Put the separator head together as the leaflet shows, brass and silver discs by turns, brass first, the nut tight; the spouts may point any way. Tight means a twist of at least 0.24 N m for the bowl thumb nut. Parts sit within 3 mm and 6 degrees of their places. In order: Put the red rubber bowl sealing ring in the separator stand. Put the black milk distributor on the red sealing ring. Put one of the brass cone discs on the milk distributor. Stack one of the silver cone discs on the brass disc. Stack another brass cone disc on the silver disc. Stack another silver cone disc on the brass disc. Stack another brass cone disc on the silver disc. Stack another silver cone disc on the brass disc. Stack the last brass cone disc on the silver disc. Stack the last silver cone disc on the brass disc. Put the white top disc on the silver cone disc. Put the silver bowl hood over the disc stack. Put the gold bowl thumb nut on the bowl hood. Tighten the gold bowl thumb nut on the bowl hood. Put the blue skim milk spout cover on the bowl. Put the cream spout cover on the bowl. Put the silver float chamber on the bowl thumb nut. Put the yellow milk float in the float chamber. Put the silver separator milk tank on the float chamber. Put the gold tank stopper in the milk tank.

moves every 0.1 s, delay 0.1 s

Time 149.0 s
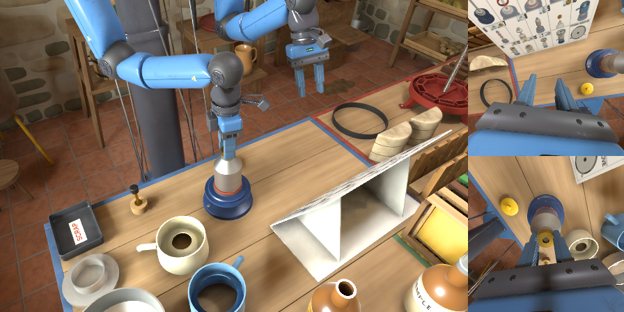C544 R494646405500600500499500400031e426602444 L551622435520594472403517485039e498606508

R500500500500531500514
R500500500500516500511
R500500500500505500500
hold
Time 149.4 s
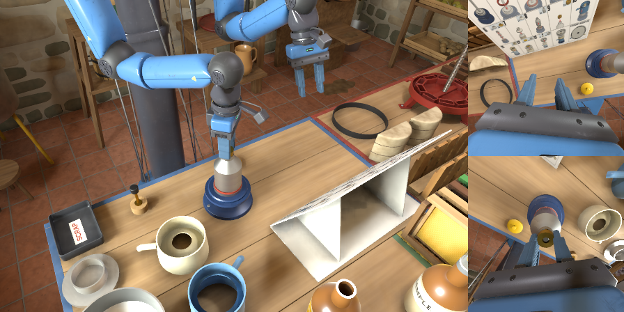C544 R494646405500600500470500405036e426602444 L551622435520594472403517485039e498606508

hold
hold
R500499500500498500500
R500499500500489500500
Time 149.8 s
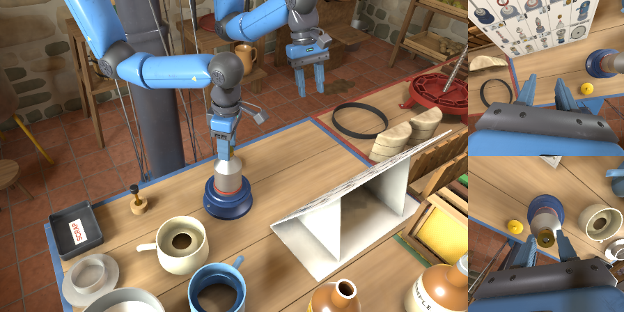C544 R494646405500600500471500404042e426602444 L551622435520594472403517485039e498606508

R500500500500477500500
R500500500500464500500
R500500501500454500500
R500500501500450500500
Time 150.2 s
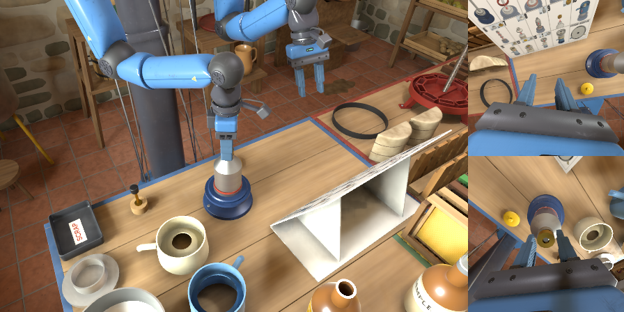C544 R494646405500600500513500401042e426602444 L551622435520594472403517485039e498606508

R500500500500448500500
R500499500500448500500
R500499500500449500500
R499500500500449500500
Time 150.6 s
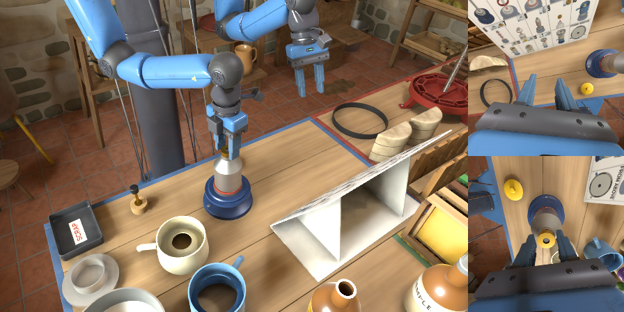C544 R494646405500600500585500448042e426602444 L551622435520594472403517485039e498606508

R499500500500448500500
R500500500500448500500
R500500500500449500500
R500499500500449500500
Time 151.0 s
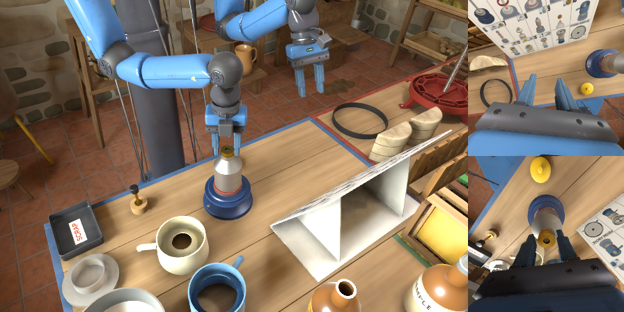C544 R494646405500600500599500515042e426602444 L551622435520594472403517485039e498606508

R500499500500449500500
R500500500500449500500
R500500500500448501500
R500500500500448501500
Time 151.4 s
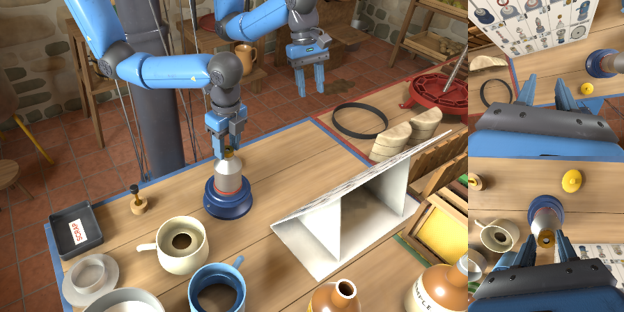C544 R494646405500600500551500586042e426602444 L551622435520594472403517485039e498606508

R500500500500449500500
R500500500500449500500
R500500500500449500500
R500499501500449500500
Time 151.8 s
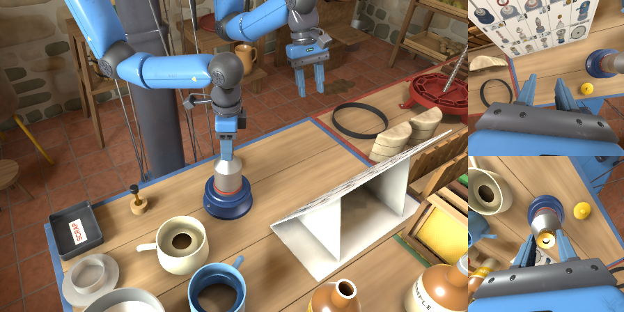C544 R494646405500600500475500597042e426602444 L551622435520594472403517485039e498606508

R500499501500448500500
R499500500500448500500
R499500500500449500500
R500500500500449500500
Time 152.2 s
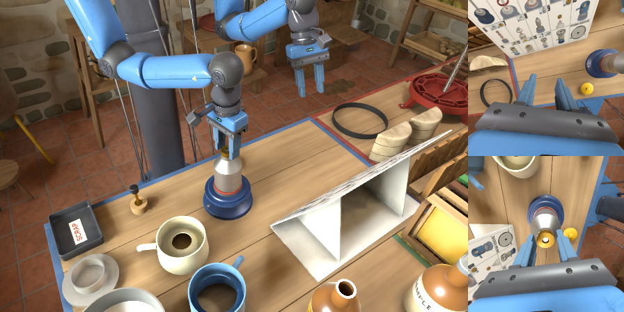C544 R494646405500600500418500558042e426602444 L551622435520594472403517485039e498606508

R500500500500449500500
R500500500500448500500
R500500500500450500500
R500499500500460500500
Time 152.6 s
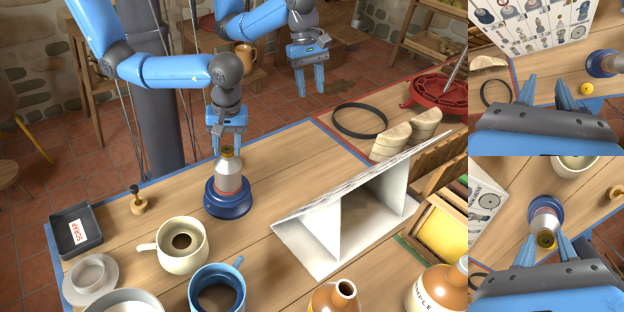C544 R494646405500600500402500483042e426602444 L551622435520594472403517485039e498606508

R500499500500471500500
R500500500500485500500
hold
R500500500500499499500
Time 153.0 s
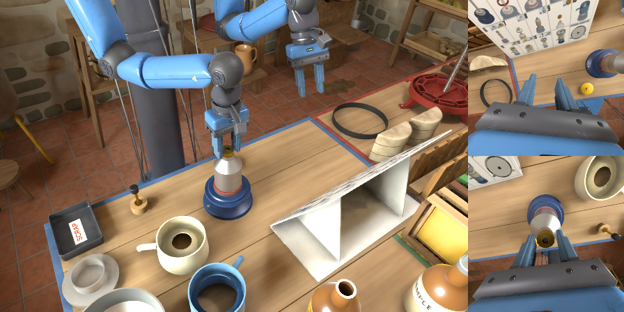C544 R494646405500600500414500449042e426602444 L551622435520594472403517485039e498606508

R500499500500500499460
R500499500500500500460
R500500500500500500460
hold
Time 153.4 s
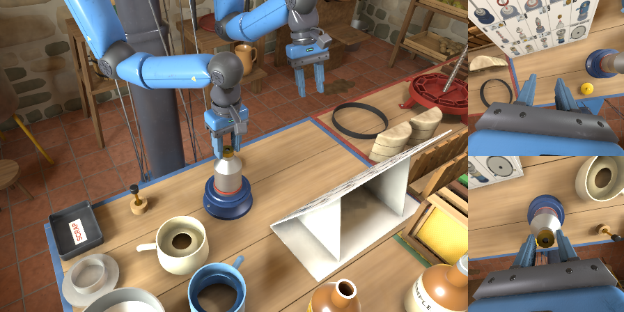C544 R494646405500600500414500448040e426602444 L551622435520594472403517485039e498606508

R500500501500500500467
hold
hold
hold
R499500500500511500500
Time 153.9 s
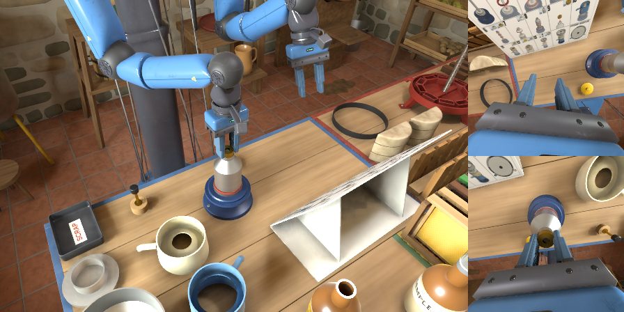C544 R494646405500600500413500450031e426602444 L551622435520594472403517485039e498606508

R499500500500525500500
R499500500500538500500
R499500500500548500500
R499500500500553500500
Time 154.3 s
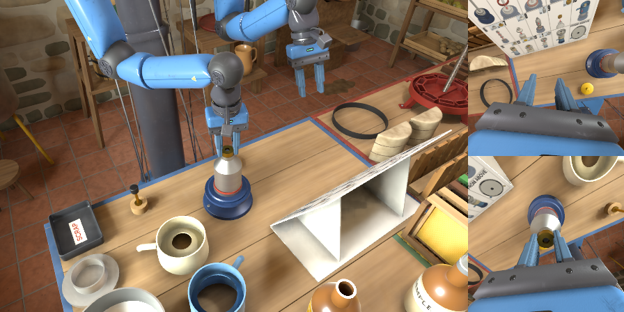C544 R494646405500600500401500511031e426602444 L551622435520594472403517485039e498606508

R499500500500554500500
R499500500500554500500
R499500500500554500500
R499500500500554500500
